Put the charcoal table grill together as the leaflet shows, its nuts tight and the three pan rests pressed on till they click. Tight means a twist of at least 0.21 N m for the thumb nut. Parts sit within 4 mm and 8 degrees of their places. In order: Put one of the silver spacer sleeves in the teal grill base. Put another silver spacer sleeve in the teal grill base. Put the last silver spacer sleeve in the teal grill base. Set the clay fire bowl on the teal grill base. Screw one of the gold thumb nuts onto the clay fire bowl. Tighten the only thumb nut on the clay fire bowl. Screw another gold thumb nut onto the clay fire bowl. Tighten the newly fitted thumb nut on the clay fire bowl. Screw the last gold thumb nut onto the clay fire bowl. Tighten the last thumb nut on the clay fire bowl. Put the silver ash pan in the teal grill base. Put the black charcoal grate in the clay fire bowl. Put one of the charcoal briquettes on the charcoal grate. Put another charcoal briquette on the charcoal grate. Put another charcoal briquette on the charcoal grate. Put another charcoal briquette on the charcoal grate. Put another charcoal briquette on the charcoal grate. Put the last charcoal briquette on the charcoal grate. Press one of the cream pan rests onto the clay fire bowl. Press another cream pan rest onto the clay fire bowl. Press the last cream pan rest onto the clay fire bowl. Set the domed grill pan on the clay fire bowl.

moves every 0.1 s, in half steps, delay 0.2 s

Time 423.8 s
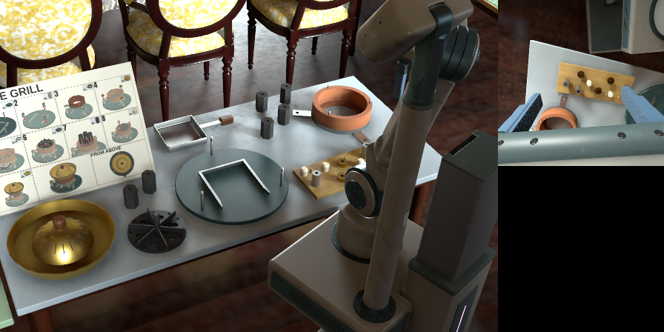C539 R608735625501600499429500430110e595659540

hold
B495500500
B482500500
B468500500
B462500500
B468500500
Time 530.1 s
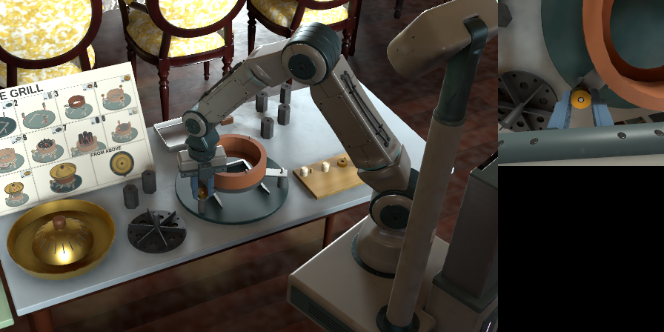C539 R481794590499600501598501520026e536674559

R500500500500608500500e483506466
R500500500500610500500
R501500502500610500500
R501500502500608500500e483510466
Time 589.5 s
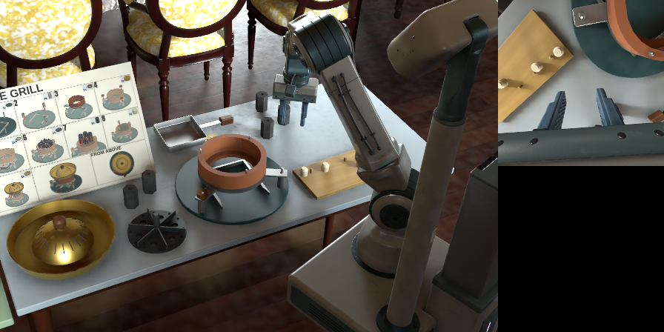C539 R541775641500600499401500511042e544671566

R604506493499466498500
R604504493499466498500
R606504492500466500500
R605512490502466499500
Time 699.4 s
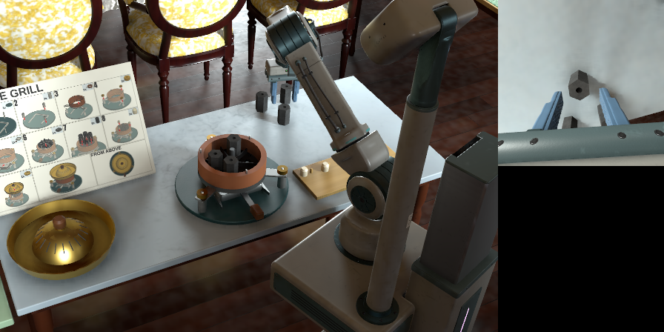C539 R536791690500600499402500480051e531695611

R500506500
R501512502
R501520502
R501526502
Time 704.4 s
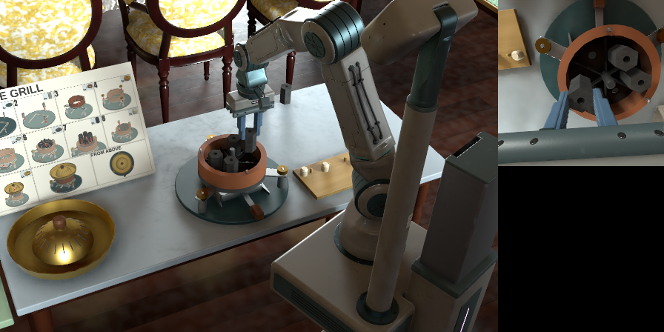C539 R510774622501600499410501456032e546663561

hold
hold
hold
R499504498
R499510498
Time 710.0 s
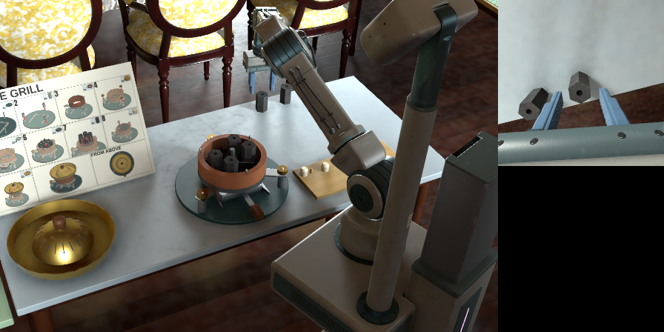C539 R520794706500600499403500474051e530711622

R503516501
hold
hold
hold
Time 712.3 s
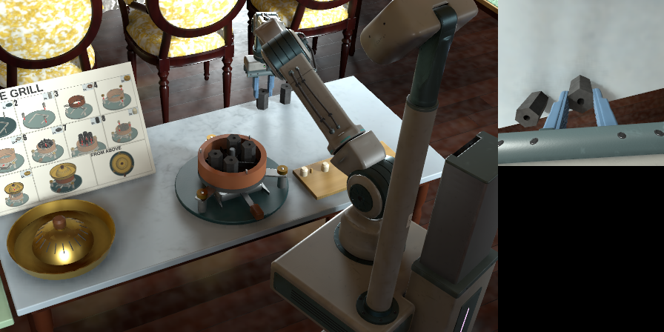C539 R521796706501600499403501475032e530713623

R500398500500518500500e508472486
R498394497500524500500
R493402485500526500500
R488428458500528500500
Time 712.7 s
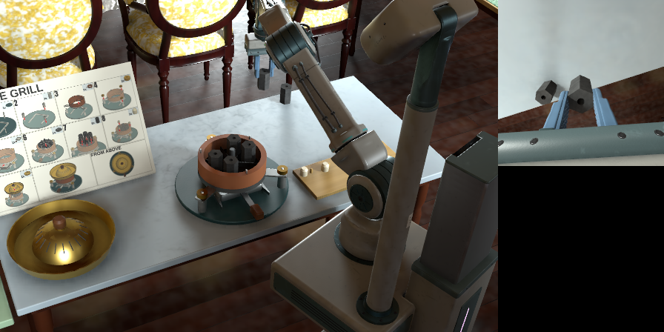C539 R521777706501600499402500483032e532706620

R476456428500528500500
R466480408500528500500
R464494405500528500500
R464500405497528499500e470458415
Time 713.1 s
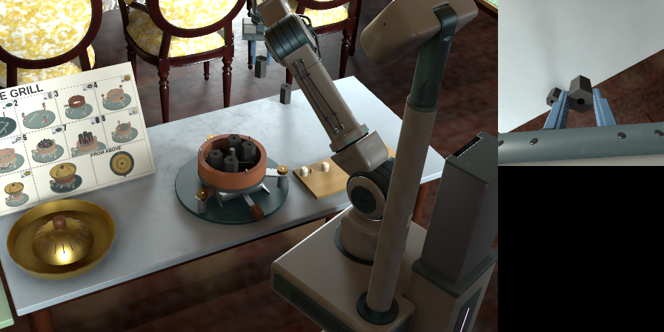C539 R517764695500600500400500502032e530696611

R464500402497528499500
R463500400500528500500
R466500401500528500500
R465498399500528500500
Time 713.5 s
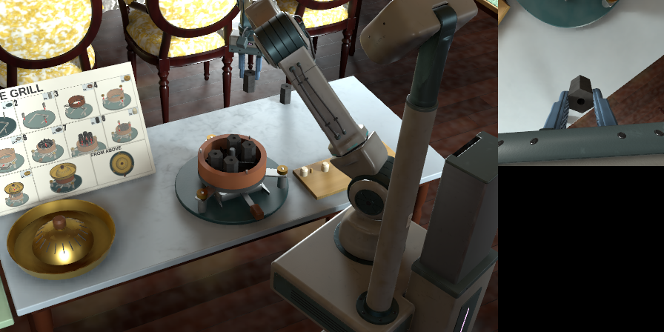C539 R509764675500600499403500523032e524686593

R463500400499528498500e494474416
R466500398499528498500
R466500398500526500500
R466500401498522501500
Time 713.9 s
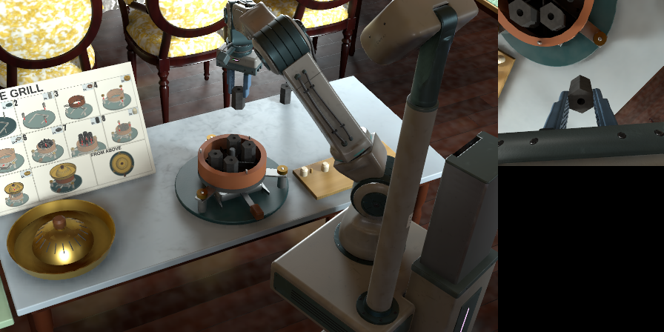C539 R502763657500600500408500540032e523679575

R462502403498518501500
R462510406e508490434
R464520414500504500500
R475542442
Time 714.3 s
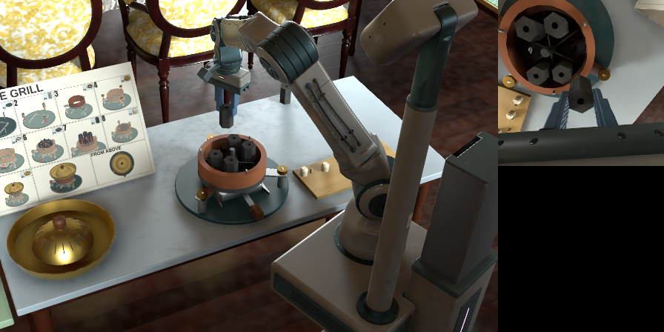C539 R494764634499600499417500556032e526674560

R488560474
R498556494
R501538497
R502516499
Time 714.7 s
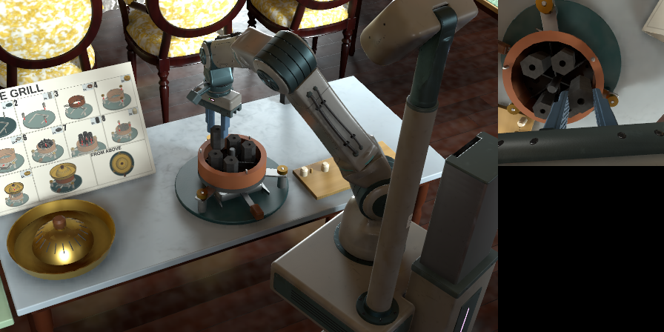C539 R490774623500600499417500556032e524675552

hold
hold
hold
R500504500
R498510501499500498500
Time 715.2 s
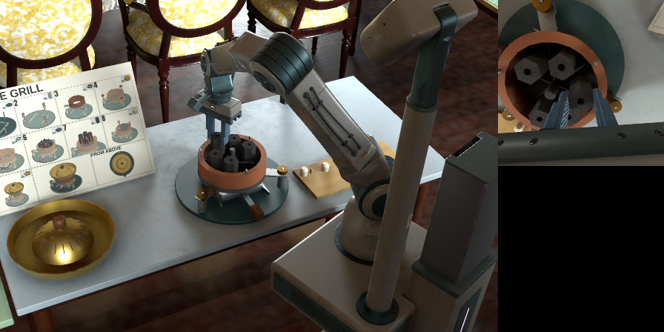C539 R490777623499600499417500556032e522676553

R500514500
R499516498
R501514497
R502512499
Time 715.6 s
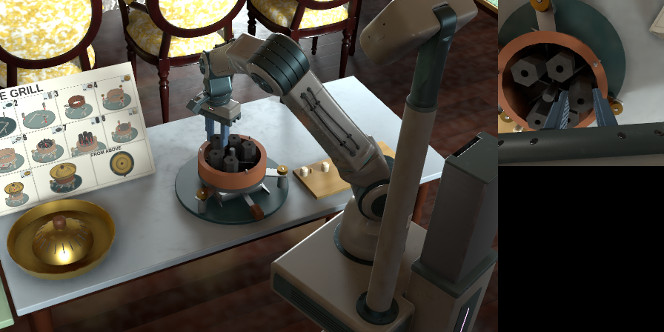C539 R490779623500600499417501556032e521677553

R500510500
R500508500
hold
hold
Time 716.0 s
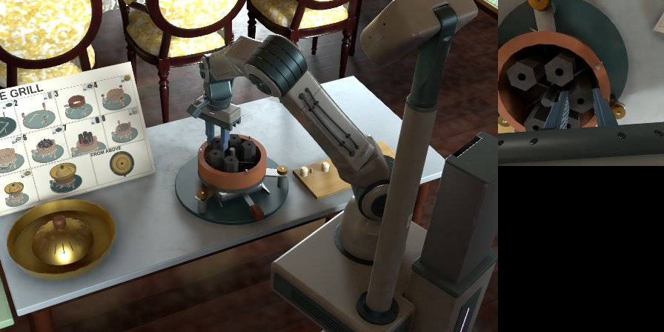C539 R490782623500600499417501556032e520678554

hold
R500500500500500500515
R500500500500500500511
hold
hold
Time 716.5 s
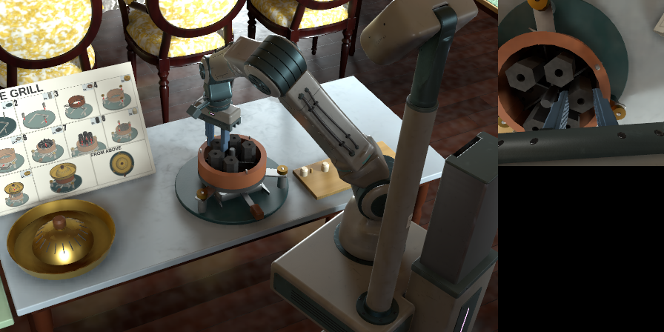C539 R490782623500600499417501556045e520678554

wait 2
R500490500
R501476502
R503456508
R507446519
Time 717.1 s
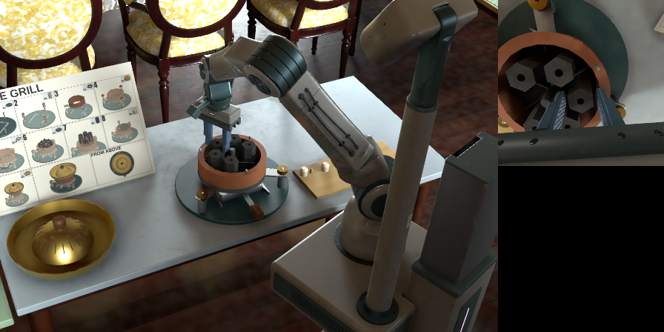C539 R490781623500600499417501556043e520678554

R523458544500496500500e510492520
R540480571500492500500
R548496588500490500500
R546500592500488500508
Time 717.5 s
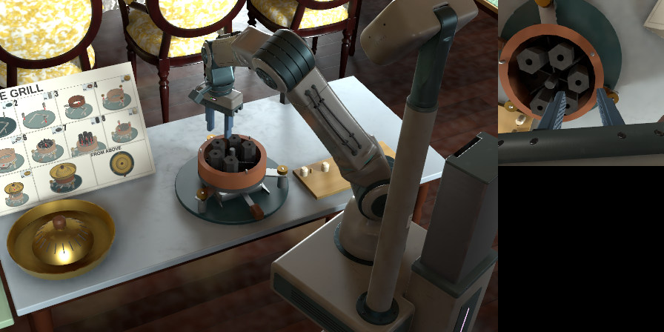C539 R492772627500600499417500555043e523676555

R545502590500486500500
R545504590500486500500
R546504592500488500500e494524570
R547502593500488500500
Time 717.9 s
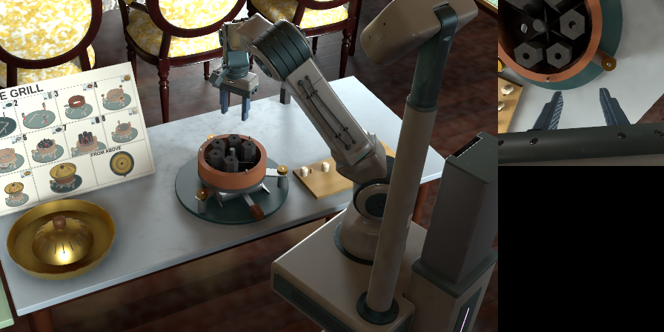C539 R501772646500600499412501548051e523678569

R547502593500488500500
R550502594501486502500
R549502592501486502500
R547502589500488500500e513536572
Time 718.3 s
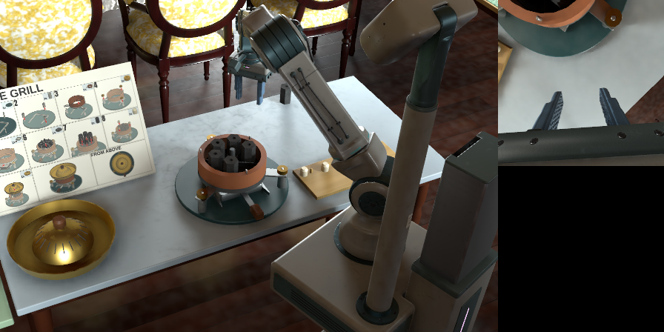C539 R511772665500600498408501540051e523683584

R546502587500488500500
R547502589502488499500
R549502589503488501500
R548504591501486502500
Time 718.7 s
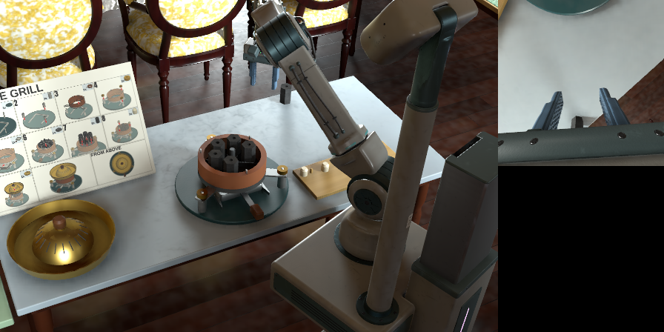C539 R521773684500600498405501531051e526690600

R545504590500486500500
R544510588500488500500
R539532580501488502500
R533554567501488502500
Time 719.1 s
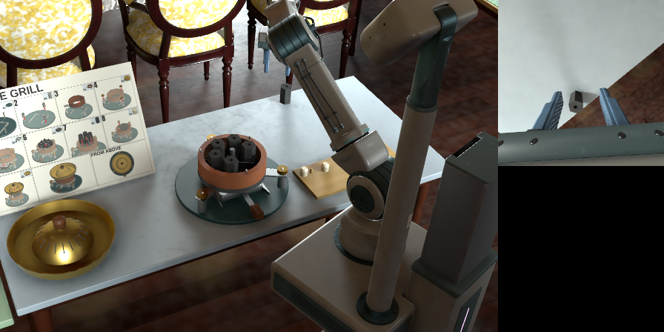C539 R530773700500600498403500522051e533700617

R521570544e515562543
R510570524
R505554511
R504532507
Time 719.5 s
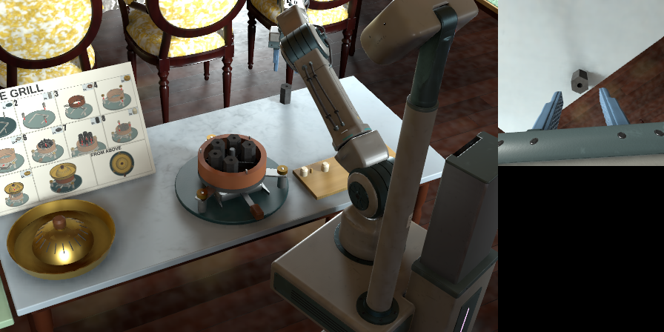C539 R538783717500600498401500514051e541714630

R503516501
hold
hold
R500498500
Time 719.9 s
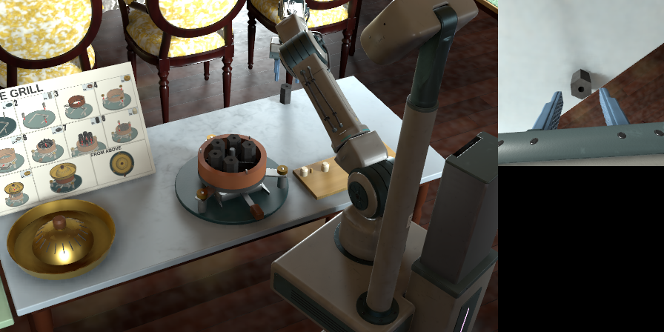C539 R539791718500600498401500514051e541718632

hold
R500504500
R500510500
R502518499
R502524499
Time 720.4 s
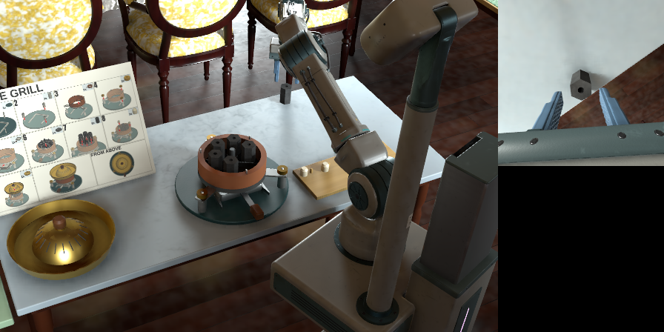C539 R539792718500600499401500514051e540718632

R502526499502502499500
R502526499
R502520499
R500514500
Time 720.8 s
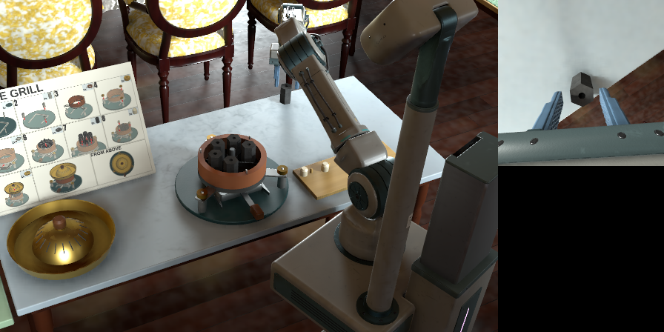C539 R539797718500600499401500515051e540719632

hold
R500502500
R502500499500502500495
hold
